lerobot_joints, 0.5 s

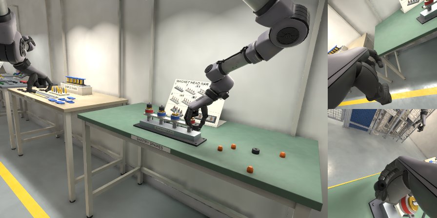R joints -35 54 105 88 -49 -78, 235 -407 976, 0 0 -100, 36 93 0, 25, tips 15 27 124, 22 68 125, 5 67 125, -12 42 58, -28 39 53. L joints 32 6 67 32 -73 -47, 627 249 1066, 0 0 -100, -74 68 0, 26, tips 16 -18 109, 23 -75 110, 5 -43 74, -11 -40 66, -27 -38 59. Torso joints 717. Base. Camera -463 45 1235, 90 -38 -23, -38 -93 5
{"right_j1.pos": -35.0, "right_j2.pos": 54.4, "right_j3.pos": 105.4, "right_j4.pos": 88.0, "right_j5.pos": -49.4, "right_j6.pos": -78.0, "right_grip.pos": 26, "right_thumb_x.pos": 14.5, "right_thumb_y.pos": 27.5, "right_thumb_z.pos": 123.8, "right_index_x.pos": 22.3, "right_index_y.pos": 67.7, "right_index_z.pos": 125.1, "right_middle_x.pos": 5.0, "right_middle_y.pos": 66.8, "right_middle_z.pos": 124.7, "right_ring_x.pos": -11.6, "right_ring_y.pos": 41.8, "right_ring_z.pos": 58.4, "right_little_x.pos": -27.5, "right_little_y.pos": 39.3, "right_little_z.pos": 52.7, "left_j1.pos": 32.2, "left_j2.pos": 6.1, "left_j3.pos": 67.3, "left_j4.pos": 31.7, "left_j5.pos": -73.2, "left_j6.pos": -46.8, "left_grip.pos": 27, "left_thumb_x.pos": 15.8, "left_thumb_y.pos": -17.9, "left_thumb_z.pos": 108.6, "left_index_x.pos": 23.5, "left_index_y.pos": -74.9, "left_index_z.pos": 109.9, "left_middle_x.pos": 5.0, "left_middle_y.pos": -43.4, "left_middle_z.pos": 74.2, "left_ring_x.pos": -11.3, "left_ring_y.pos": -40.1, "left_ring_z.pos": 65.7, "left_little_x.pos": -27.0, "left_little_y.pos": -37.6, "left_little_z.pos": 59.2, "t1.pos": 717.0, "forward.pos": 0.0, "left.pos": 0.0, "turn_left.pos": 0.0}

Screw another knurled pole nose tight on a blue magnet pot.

{"right_j1.pos": 0.8, "right_j2.pos": 39.5, "right_j3.pos": 95.7, "right_j4.pos": 76.6, "right_j5.pos": -94.4, "right_j6.pos": -87.5, "right_grip.pos": 9, "right_thumb_x.pos": 15.6, "right_thumb_y.pos": 40.2, "right_thumb_z.pos": 120.9, "right_index_x.pos": 21.8, "right_index_y.pos": 60.5, "right_index_z.pos": 123.4, "right_middle_x.pos": 5.0, "right_middle_y.pos": 60.6, "right_middle_z.pos": 122.7, "right_ring_x.pos": -11.7, "right_ring_y.pos": 42.6, "right_ring_z.pos": 55.7, "right_little_x.pos": -27.5, "right_little_y.pos": 40.3, "right_little_z.pos": 51.7, "left_j1.pos": 32.3, "left_j2.pos": 6.1, "left_j3.pos": 67.2, "left_j4.pos": 31.8, "left_j5.pos": -73.2, "left_j6.pos": -46.8, "left_grip.pos": 27, "left_thumb_x.pos": 15.7, "left_thumb_y.pos": -18.1, "left_thumb_z.pos": 108.6, "left_index_x.pos": 23.8, "left_index_y.pos": -74.9, "left_index_z.pos": 109.9, "left_middle_x.pos": 5.0, "left_middle_y.pos": -43.3, "left_middle_z.pos": 73.5, "left_ring_x.pos": -11.5, "left_ring_y.pos": -39.9, "left_ring_z.pos": 65.5, "left_little_x.pos": -27.3, "left_little_y.pos": -37.6, "left_little_z.pos": 58.7, "t1.pos": 717.1, "forward.pos": 0.1, "left.pos": 0.1, "turn_left.pos": 0.0}
